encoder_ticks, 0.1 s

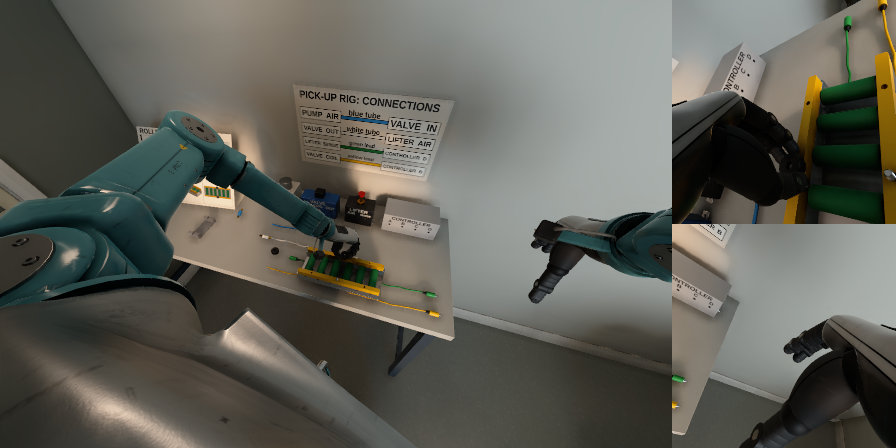R joints 70 31 -57 122 44 -108 68, 458 -114 347, 0 0 -100, 100 0 0, 96, tips 15 -12 123, 21 106 124, 4 106 125. L joints 89 50 -134 96 21 -14 73, 464 264 70, 0 0 -100, -85 53 0, 19, tips 16 -29 124, 24 -62 125, 6 -64 125. Torso joints 410. Base. Head 35 47. Camera 102 46 666, 56 39 -73, 57 -82 0
2846,2397,1398,3432,2545,822,2820,96,15,-12,123,21,106,124,4,106,125,3056,2621,519,3140,2284,1890,2879,19,16,-29,124,24,-62,125,6,-64,125,410,0,0,2048,2447,2583

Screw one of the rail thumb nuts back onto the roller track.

2847,2397,1399,3432,2545,821,2820,96,15,-12,123,21,106,124,4,106,125,3125,2533,381,3007,2169,2193,2861,5,17,-47,118,23,-56,123,6,-55,121,410,0,0,2048,2447,2583
